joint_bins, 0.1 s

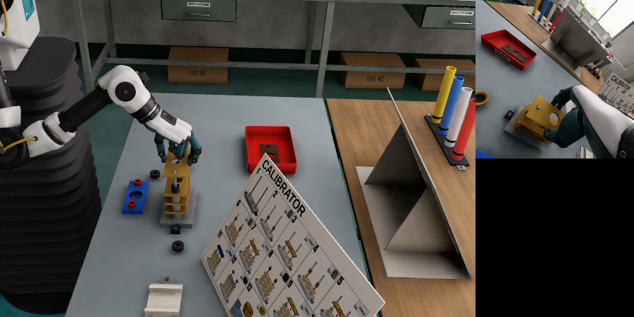R joints 7 28 120 19 -87 18, 452 -338 960, 0 -1 -100, 99 -10 0, 45, tips 15 17 124, 24 77 125, 6 77 125, -10 42 56, -22 42 51. Torso joints 400. Base. Camera 498 -1347 1683, 8 81 -58, 100 -8 3

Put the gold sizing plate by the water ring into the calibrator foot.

127 127 127 127 130 127 82 128 128 128 128 128 128 128 128 128 128 128 128 128 128 128 128 128 128 128
